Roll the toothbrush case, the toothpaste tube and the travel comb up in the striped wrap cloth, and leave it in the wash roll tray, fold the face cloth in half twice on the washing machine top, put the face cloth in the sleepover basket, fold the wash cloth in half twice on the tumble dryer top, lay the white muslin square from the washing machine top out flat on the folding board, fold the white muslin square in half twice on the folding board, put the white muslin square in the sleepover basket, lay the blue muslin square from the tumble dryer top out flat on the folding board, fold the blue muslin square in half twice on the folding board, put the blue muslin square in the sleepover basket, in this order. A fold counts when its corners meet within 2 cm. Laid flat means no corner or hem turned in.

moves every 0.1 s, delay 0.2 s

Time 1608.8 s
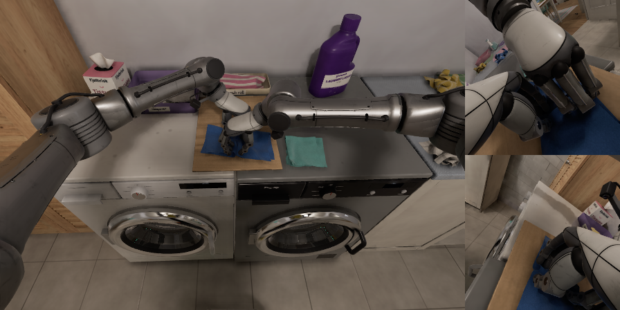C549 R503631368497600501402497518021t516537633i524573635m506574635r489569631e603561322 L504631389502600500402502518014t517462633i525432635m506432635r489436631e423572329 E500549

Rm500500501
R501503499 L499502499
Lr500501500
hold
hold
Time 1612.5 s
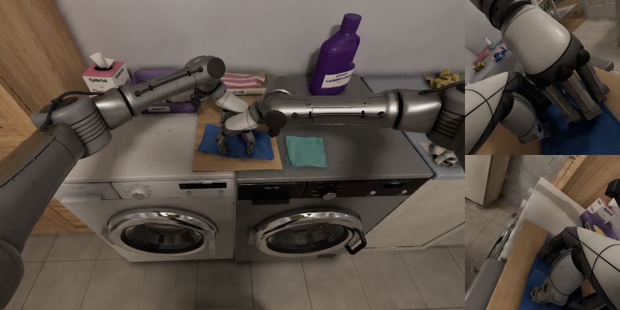C549 R503630368502600500402502518053t513516634i525586635m506586635r489586631e601559322 L504631388500600500402500518029t515470634i525425635m506425635r489430631e423571329 E500549

R499496498i500499500 Lt499506500i500496500m500497500r500491500
Ri500499499 Lt498509500i500493500m500493500r500491500
Lt499508500i500493500m500493500r500490500
R500500499
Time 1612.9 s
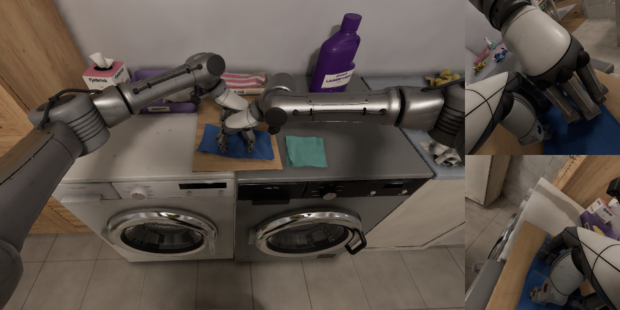C549 R503629368503600500402502518054t513516634i525586636m506585636r489586631e601558323 L504629388500600500402500518033t515473634i525425635m506424635r489426631e423570329 E500549

Rt500501500i500499500m500499500r500499500 Lt500500501i500499500m500501500r500499500
R500498499500500501500t500503499r500498500 L500497499t500500501m500500501r500499500
R499495499500500502500t500501500i500500501r500499500 L500495499t500499500m500501500r500501500
R499493500500500503500t500503500i500497500m500497500r500497500 L501493499500500499500
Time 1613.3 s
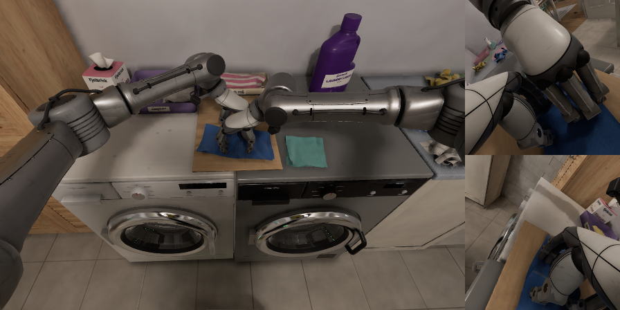C549 R503629368503600500402503518053t513516634i525585635m506585636r489586631e601558322 L504629388500600500402500518047t513481634i525418635m506418635r489417632e423570329 E500549

R500493500500501503500t500504500m500498500 L501493498
R500496499t500499500i500499500m500499500r500499500 L500495498m500499500
Rt500499500i500499500 L500497499m500499500
R499499499t500499500m500499500r500499500
